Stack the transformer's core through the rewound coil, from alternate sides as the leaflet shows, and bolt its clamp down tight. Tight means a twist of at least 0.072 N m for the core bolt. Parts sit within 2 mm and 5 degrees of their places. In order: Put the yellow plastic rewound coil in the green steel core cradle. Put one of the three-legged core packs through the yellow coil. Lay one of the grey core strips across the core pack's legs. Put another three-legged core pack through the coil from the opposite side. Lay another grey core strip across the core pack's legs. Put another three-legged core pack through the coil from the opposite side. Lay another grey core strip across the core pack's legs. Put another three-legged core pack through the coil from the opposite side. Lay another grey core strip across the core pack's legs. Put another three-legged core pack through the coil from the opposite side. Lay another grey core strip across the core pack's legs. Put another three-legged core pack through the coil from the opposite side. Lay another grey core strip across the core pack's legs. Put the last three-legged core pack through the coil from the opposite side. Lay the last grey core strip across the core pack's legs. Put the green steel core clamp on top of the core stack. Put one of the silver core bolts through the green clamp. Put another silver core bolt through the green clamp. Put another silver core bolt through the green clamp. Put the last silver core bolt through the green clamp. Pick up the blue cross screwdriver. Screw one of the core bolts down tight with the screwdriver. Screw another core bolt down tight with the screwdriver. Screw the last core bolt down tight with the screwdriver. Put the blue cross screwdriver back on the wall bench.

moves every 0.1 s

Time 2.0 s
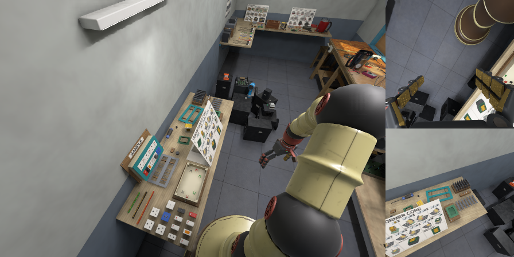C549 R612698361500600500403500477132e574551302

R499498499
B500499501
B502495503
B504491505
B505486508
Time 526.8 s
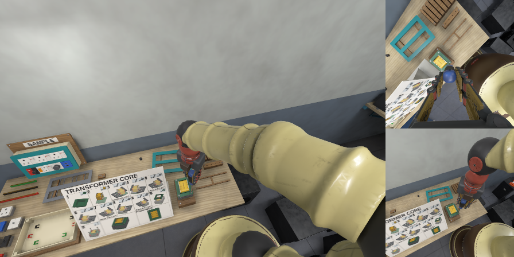C549 R499659324501600500587499450031e547532251

R502502499
hold
hold
R501501499
hold
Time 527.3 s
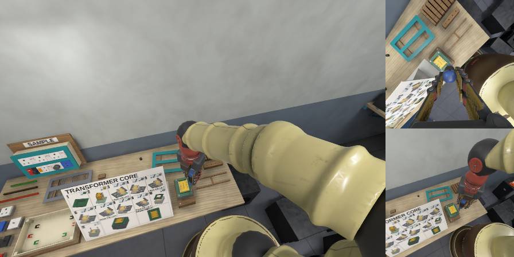C549 R499660324500600500587500450031e546532252

hold
hold
R502502499
R501502498
R500502497
hold
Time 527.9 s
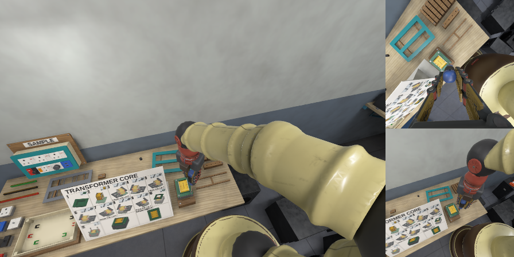C549 R499660324501600500587499450031e546532252

R500503496500500501500
R500502496
R500502496
R500502496
R499502496
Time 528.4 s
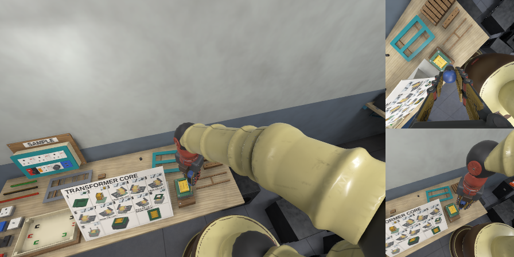C549 R498660323501600501587499450031e547532251

hold
hold
hold
R503502500
R504502502500504502500
R504502502500522501500
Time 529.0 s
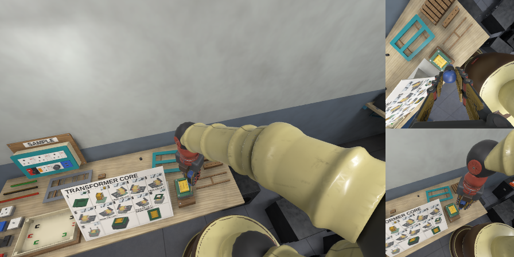C549 R498660323500600500586500449031e547532251

R503502501501542500500
R502502500501553500500
R502502499501555500500
R502502499501555500500
R502502499500555500500
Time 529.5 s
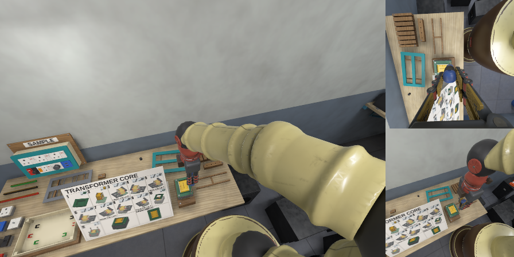C549 R499660324501600500517500401031e546532252

R502502499500555500500
R502502498500555501500
R502502498500555501500
R502502498500555501500
R501502498500555501500
